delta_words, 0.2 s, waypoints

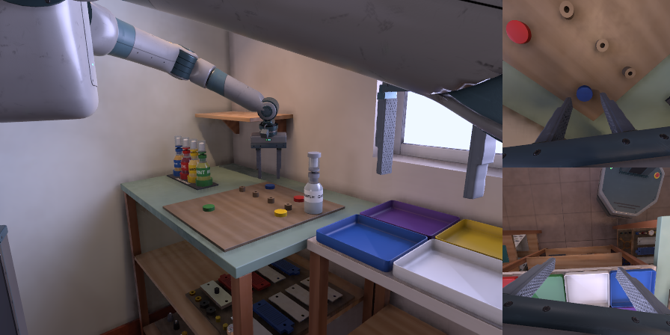R 243 122 441, 0 100 0, -43 0 90, 128. L 60 311 1187, 0 98 19, -100 -1 7, 59. Base. Camera 374, -1 23 97, 100 3 0

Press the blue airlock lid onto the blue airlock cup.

R left 1 tipaway 0 L right 3 down 3 away 2 cw 1 B500500499
